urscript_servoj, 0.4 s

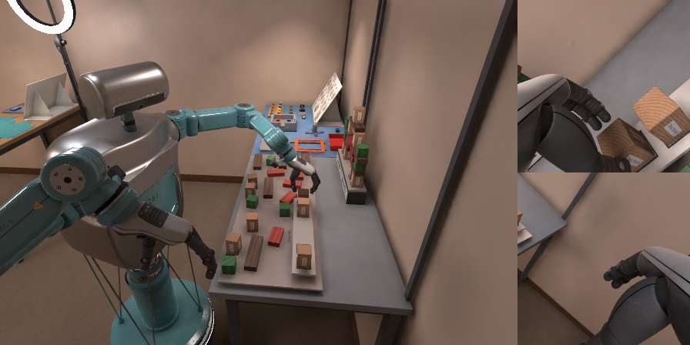R joints 129 80 -79 113 95 -89 23, 453 -371 332, 0 0 -100, 98 20 0, 96, tips 15 -12 123, 21 106 124, 4 106 125. L joints 94 53 -86 106 51 -73 67, 589 260 101, 0 0 -100, -99 -15 0, 48, tips 15 -16 124, 21 -79 125, 4 -79 125. Torso joints 228. Base. Camera 698 -674 729, -25 82 -51, 96 28 -3
servoj([2.2458, 1.3930, -1.3721, 1.9651, 1.6581, -1.5518, 0.4092]) # right
rq_move(0) # right
set_thumb([0.015, -0.012, 0.123]) # right
set_index([0.021, 0.106, 0.124]) # right
set_middle([0.004, 0.106, 0.125]) # right
servoj([1.6404, 0.9256, -1.5010, 1.8566, 0.8960, -1.2756, 1.1750]) # left
rq_move(127) # left
set_thumb([0.015, -0.016, 0.124]) # left
set_index([0.021, -0.079, 0.125]) # left
set_middle([0.004, -0.079, 0.125]) # left
set_torso([0.228])
set_base([0.000, 0.000, 0.0000])

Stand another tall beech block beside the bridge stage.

servoj([1.7061, 0.8610, -1.4440, 2.0296, 0.9464, -1.4677, 1.2843]) # left
rq_move(113) # left
set_thumb([0.015, -0.013, 0.124]) # left
set_index([0.021, -0.080, 0.125]) # left
set_middle([0.004, -0.081, 0.125]) # left
